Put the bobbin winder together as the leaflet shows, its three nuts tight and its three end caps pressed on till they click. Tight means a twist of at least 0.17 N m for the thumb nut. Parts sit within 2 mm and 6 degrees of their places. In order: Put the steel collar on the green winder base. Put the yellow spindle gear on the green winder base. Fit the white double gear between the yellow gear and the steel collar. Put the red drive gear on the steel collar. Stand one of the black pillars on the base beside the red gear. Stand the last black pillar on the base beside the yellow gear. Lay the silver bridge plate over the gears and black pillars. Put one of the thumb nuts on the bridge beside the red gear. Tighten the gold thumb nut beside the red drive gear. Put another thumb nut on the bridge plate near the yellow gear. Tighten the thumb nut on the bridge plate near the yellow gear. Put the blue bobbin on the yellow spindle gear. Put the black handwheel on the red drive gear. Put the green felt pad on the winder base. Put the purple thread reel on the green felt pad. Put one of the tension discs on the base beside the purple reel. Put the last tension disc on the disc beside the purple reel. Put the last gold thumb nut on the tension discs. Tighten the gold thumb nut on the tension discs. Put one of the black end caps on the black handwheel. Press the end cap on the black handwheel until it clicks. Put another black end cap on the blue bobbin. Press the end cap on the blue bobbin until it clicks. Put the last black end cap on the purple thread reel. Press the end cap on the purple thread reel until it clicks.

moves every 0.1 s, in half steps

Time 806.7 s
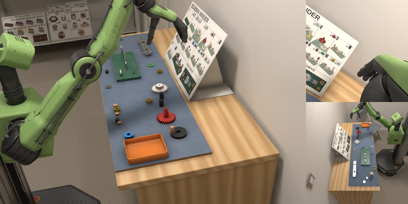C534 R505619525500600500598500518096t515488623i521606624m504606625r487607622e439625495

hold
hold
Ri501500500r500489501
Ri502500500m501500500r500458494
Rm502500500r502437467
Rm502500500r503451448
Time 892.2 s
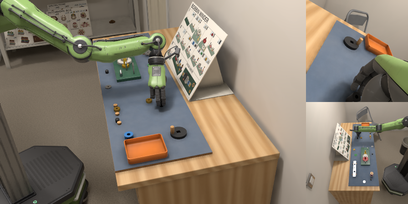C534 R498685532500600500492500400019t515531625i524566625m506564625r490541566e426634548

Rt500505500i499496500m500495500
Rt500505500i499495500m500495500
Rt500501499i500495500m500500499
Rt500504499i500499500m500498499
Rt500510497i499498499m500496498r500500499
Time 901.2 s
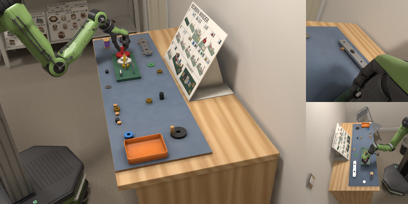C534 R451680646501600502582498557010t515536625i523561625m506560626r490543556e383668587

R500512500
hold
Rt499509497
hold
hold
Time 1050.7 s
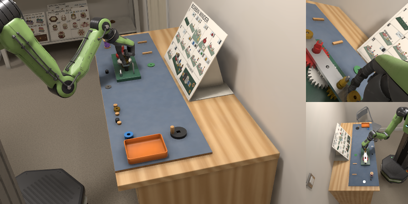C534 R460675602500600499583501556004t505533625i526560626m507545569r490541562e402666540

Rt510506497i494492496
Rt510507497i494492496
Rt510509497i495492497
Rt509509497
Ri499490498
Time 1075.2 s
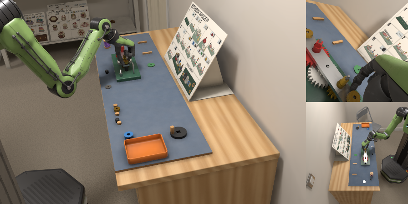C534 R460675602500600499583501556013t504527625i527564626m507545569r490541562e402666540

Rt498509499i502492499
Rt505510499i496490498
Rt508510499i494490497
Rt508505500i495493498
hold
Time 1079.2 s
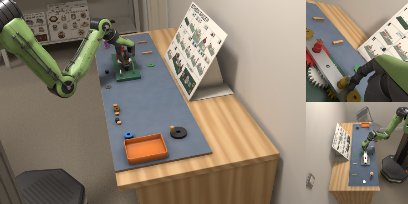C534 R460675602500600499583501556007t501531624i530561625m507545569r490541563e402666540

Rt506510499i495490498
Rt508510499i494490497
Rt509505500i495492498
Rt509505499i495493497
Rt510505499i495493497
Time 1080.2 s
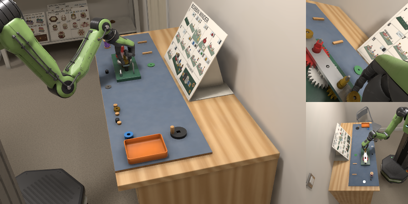C534 R460675602500600499583501556009t512530625i518562626m507545569r490541562e402666540

Rt507510497
Rt503498500i498501500
Rt502495500i498504500
Rt501495500i499504500
Rt495497500i505502500
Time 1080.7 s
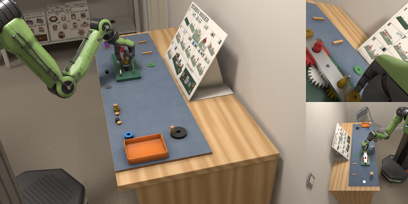C534 R460675602500600499583501556015t517526624i515566626m507545569r490541562e402666540

Rt488502500i511499500
Rt485506500i514495500
Rt488508500i510493500
Rt496508499i503492499
Rt504509499i497491498
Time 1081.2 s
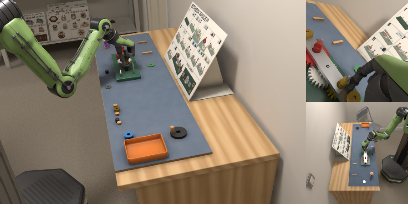C534 R460675602500600499583501556005t500532624i530560626m507545569r490541562e402666540

Rt508510499i494490497
Rt508506500i495492498
Rt508505500i496493498
Rt509505499i496493497
Rt509505498i494493497
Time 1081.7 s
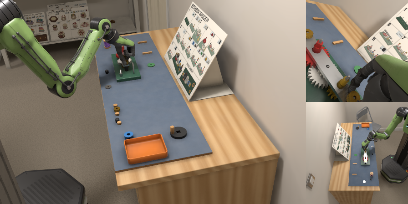C534 R460675602500600499583501556002t505535625i527559626m507545569r490541562e402666540

Rt510505498i494493497
Rt511506498i494493497
Rt510508498i494492497
Rt510509497i495491497
Rt509510497
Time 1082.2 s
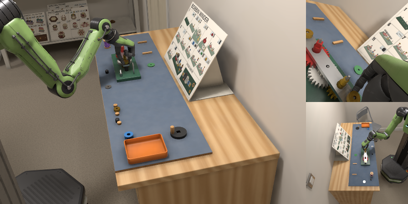C534 R460675602500600499583501556009t513530625i517562626m507545569r490541563e402666540

Rt504499500i498501500
Rt503497500i499504500
Rt502496500i499504500
Rt497497499i502503499
Rt490499500i508500500
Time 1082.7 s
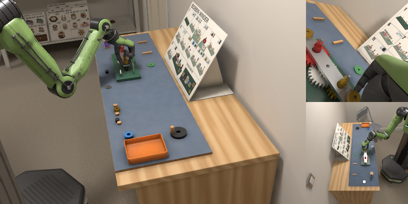C534 R460675602500600499583501556015t516526624i516566625m507545569r490541563e402666540

Rt485504500i513496500
Rt486507500i513493500
Rt493508499i507492499
Rt502509499i500492498
Rt507510499i494490498
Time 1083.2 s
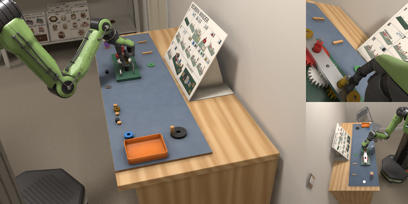C534 R460675602500600499583501556003t501534624i530558625m507545569r490541563e402666540

Rt508509499i494490498
Rt508505500i495493498
Rt508505499i495493497
Rt509505499i494494497
Rt510505498i494494497
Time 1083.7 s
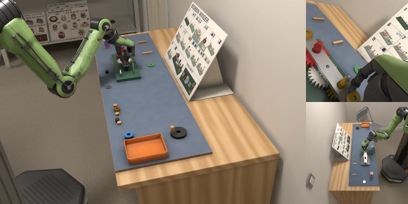C534 R460675602500600499583501556004t505533624i526559626m507545569r490541563e402666540

Rt511506498i494493497
Rt511507498i494492497
Rt511509498i495491497
Rt509510497
Ri499490497
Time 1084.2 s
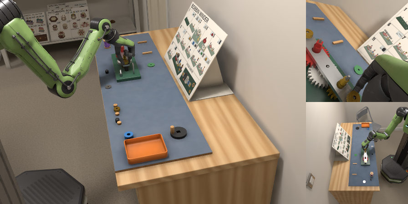C534 R460675602500600499583501556010t514529625i516563626m507545569r490541563e402666540

Rt504498500i499502500
Rt503496500i499505500
Rt500496500i500504500
Rt494498500i506502500
Rt487502500i512498500
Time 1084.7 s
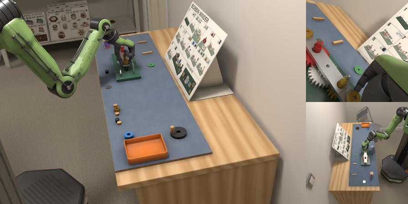C534 R460675602500600499583501556016t515525624i517567626m507545569r490541563e402666540

Rt485506500i514494500
Rt490508499i510492499
Rt498509500i502492499
Rt505510499i496491498
Rt508510499i494490497
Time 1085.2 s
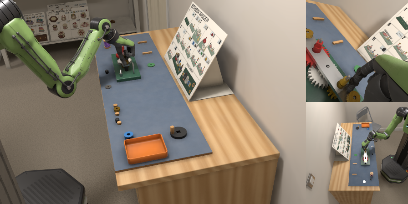C534 R460675602500600499583501556002t502535624i530558625m507545569r490541563e402666540

Rt509506500i495492498
Rt509505500i495493498
Rt509505499i494493497
Rt510505498i494493497
Rt510506498i493492497
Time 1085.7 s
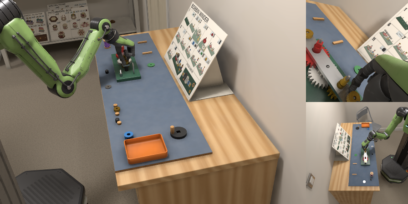C534 R460675602500600499583501556005t506532625i525560626m507545569r490541563e402666540

Rt510507497
Rt510508497i495491497
Rt509510497i496491497
Rt508510497
Rt504499500i498501500
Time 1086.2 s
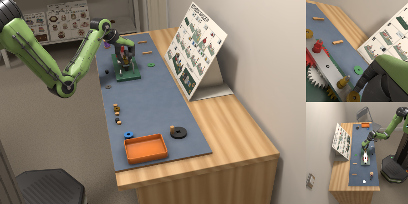C534 R460675602500600499583501556009t515529624i516563626m507545569r490541563e402666540

Rt502496500i499504500
Rt501495500i499504500
Rt496497500i503503500
Rt489501500i509500500
Rt485505500i514495500
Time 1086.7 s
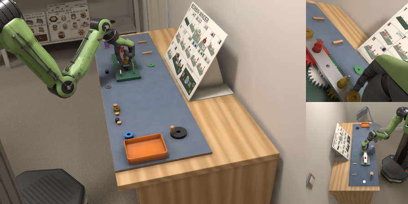C534 R460675602500600499583501556016t512525625i519567626m507545569r490541563e402666540

Rt487507499i513493499
Rt494508499i505490498
Rt503509499i497486497
Rt508510500i494489498
Rt509506500i495492498
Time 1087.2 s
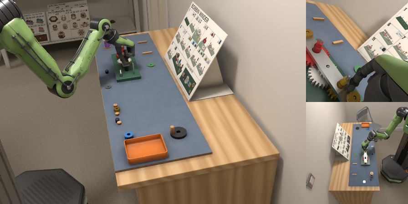C534 R460675602500600499583501556001t503536624i529557625m507545569r490541563e402666540

Ri495493498
R500502500t508505499i495494497
Rt509505499i494494497
Rt510505498i494494497
Rt511506498i494493497
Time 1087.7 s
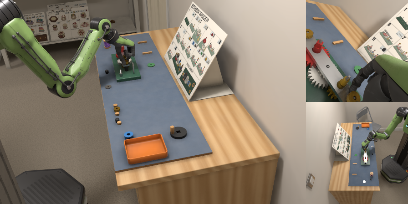C534 R460675602500600499583501556005t507532624i524560626m507545569r490541563e402666540

Rt511507497i494492497
Rt510509497i495491497
Rt509510497i497491497
Rt504500500i497501500
Rt503498500i499503500
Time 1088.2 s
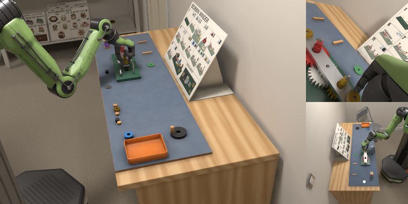C534 R460675602500600499583501556010t516529624i515563625m507545569r490541563e402666540

Rt502496500i499505500
Rt498497500i501503500
Rt492499500i507501500
Rt486503500i513497500
Rt486506500i514494500
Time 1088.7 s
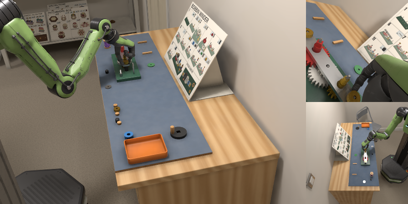C534 R460675602500600499583501556015t509526624i523567626m507545569r490541563e402666540

Rt491508499i508492499
Rt499509500i500488498
Rt506510499i494484496
Rt508510499i492482496
Rt508505499i492484496
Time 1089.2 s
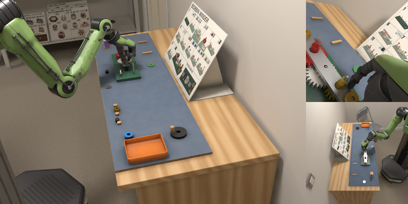C534 R461675602500600499583500556004t502537624i530566627m507545569r490541563e402666540

Rt508503500
Rt509503499i494486495
R491500504498498501500t509503499i494488496
Rt511503499i494488496
Rt512503499i494489496
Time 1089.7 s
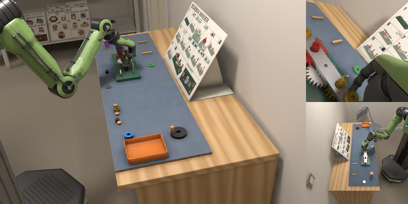C534 R461675602500600498583501556004t506535623i522563626m507545569r490541563e402666540

Rt512505498i495490496
Rt511506498
Rt510507498
Rt507496500i499502500
Rt506493500i499505500
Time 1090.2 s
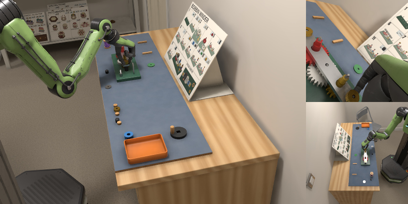C534 R460676601500600498583501556008t512531624i516563625m507545569r490541563e402666540

Rt504494500i499505500
Rt496497500i504503500
R502500499t489501500i511499500
R501500497t485506500i514494500
Rt489508500i511492500
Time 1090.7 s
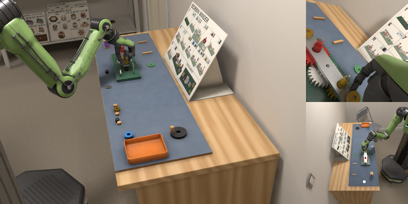C534 R460675602500600498583501556015t506527624i526568626m507545569r490541563e402666540

Rt496509500i503490499
Rt504509500i496485497
Rt508510499i493482496
R492500502t508505500i493484496
Ri493484496
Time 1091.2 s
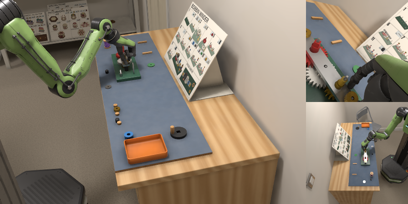C534 R461675602500600499583500556004t504537624i530566627m507545569r490541563e402666540

Rt507504500i493485496
Rt507504499
Rt508503499i495487496
Rt509503499i495488496
Rt509503499i495488495
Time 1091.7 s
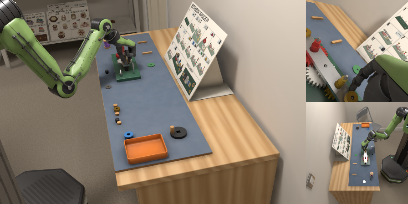C534 R461675602500600498583501556003t505536623i525563627m507545569r490541563e402666540

Rt509503499
Rt509504499i497490496
Rt507504499
Rt505499500i500496498
R493498503t503492501i502502499
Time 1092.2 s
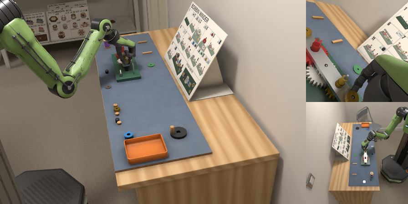C534 R461676602500600498583501556004t506535623i521563626m507545569r490541563e402666540

Rt502491502i502504500
Rt504493501i500503500
Rt504496500i496501500
Rt506498500i494501500
Rt506499500i495501500
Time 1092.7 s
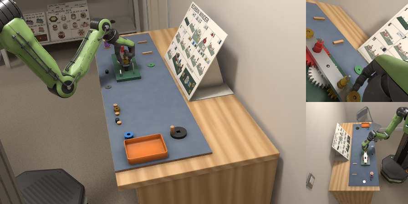C534 R460675602500600498583501556016t512525624i518567625m507545569r490541563e402666540

R500500500t499500500i501500500m500500501
Rt501500500i499501500m499499504r500499503
Ri498501500m499499504r500499504
Rm500499503r500499503
hold
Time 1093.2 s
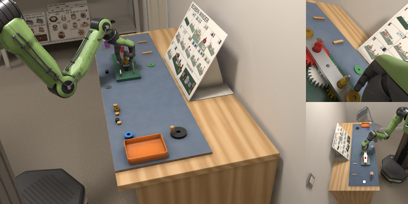C534 R460675602500600498583501556016t515525624i515569625m506544574r490540566e402666540

hold
R500498500
hold
hold
R498500501
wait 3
R498502501
hold
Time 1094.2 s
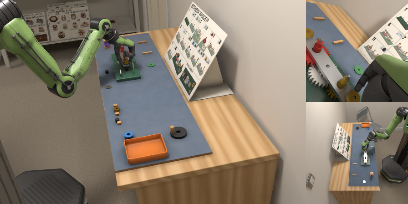C534 R460675602500600498583501556016t515525624i515569625m507544574r490540566e402666540

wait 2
Rt500504500i500495500
hold
Rt500504500i500495500
Rt500504500i500499500
Rt500503500i500495499r500500499
Rt501507498i502490497m500500498r500500497
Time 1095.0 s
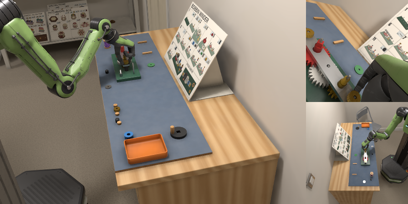C534 R460675602500600498583501556011t515529625i515565626m507544574r490540566e402666540

Rt501511497i502486496m500500497
Rm500500497r500500497
Rt501513497i502486496m500500497r500500497
Rt501511497i502489497m500500497r500500497
Rt501506498i501493498m500500497r500500497
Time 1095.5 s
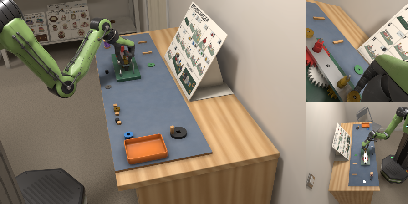C534 R460675602500600498583501556009t515529624i515564625m507544569r490540561e402666540

Rm500500497r500501497
Rm500500497
Rt501506499r500501499
hold
R500498500500500500500
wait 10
R498498501
hold
hold
Rt501509498i502491498m500500501r500500501
Rt500497500i500503500m500500502r500500502
Rt499495500i501505500m500500503r500499503
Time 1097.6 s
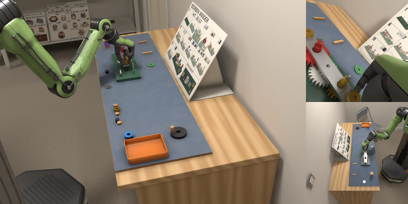C534 R460675602500600498583501556011t515528624i516564626m507544566r490541559e402666540

Rt494496500i506503500m500500503
Rt488501500i511499500m500500503r500500502
Rt485506500i513494500r500500502
Rt490508500i509492500
Rt499510500i502491499m500500501
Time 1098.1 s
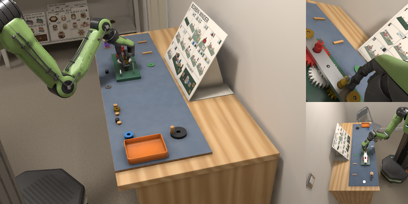C534 R460675602500600498582501557009t499530624i530562626m507544570r490541563e402666540

Rt508513499i495488497r500500501
Rt511514498i492486495m500500501
Rt512508499i494489496m500500501r500500501
Rt512507499
R502500499t512508498i494490496
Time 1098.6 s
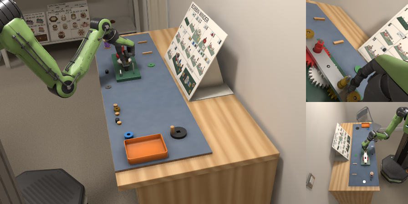C534 R460675602500600498582501557001t504535625i528558625m507544572r490541564e402666540

Rt512509497i494489495m500500501
Rt512511497i494489495
Rt512512496i495488495r500500501
Ri495488495
Rt511514495i495487495
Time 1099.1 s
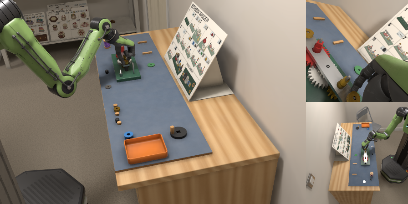C534 R460675602500600498582501557007t510531625i521561625m507544572r490541565e402666540

Rt510515495
Rt504498500i497502500
Rt503495500i499505500
Rt503495500i500506500
Rt497497500i504504500
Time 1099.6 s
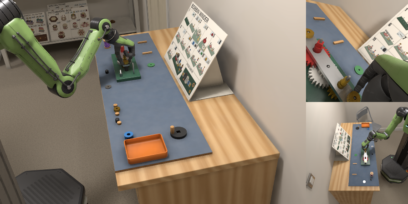C534 R460675602500600498582501557014t515526624i515566625m507544572r490541565e402666540

Rt490501500i509500500
Rt486505500i513495500
Rt487507500i512493500
Rt495508500i505492500
Rt504512499i497489498
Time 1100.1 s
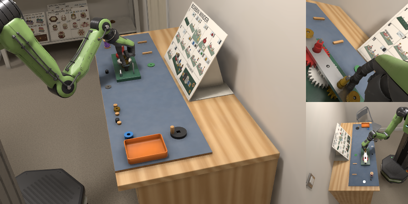C534 R460675602500600498583501556007t499531625i531561626m507544572r490541565e402666540

Rt511515498i492485496
Rt513509499i493489496
hold
Rt512507499
Rt513508498i495490495
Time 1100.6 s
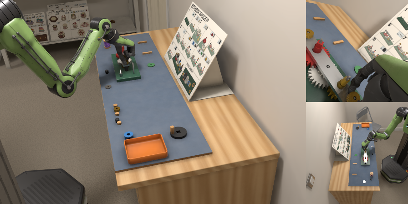C534 R460675602500600498582501557001t503535624i527558625m507544572r490541565e402666540

Rt513509497i494489495
Rt514510497i494489495
Rt514511496i494488495
Rt514512496i495488495
Rt514513496i496487495
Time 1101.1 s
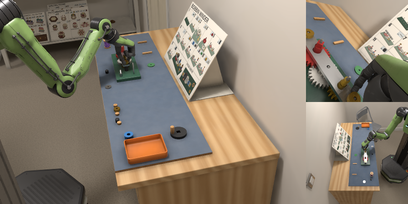C534 R460675602500600498582501557005t506532623i519561625m507544572r490541565e402666540

Rt510512496
Rt508506498i499493497
Rt507496501i499503500
Rt508492501i500508500
hold
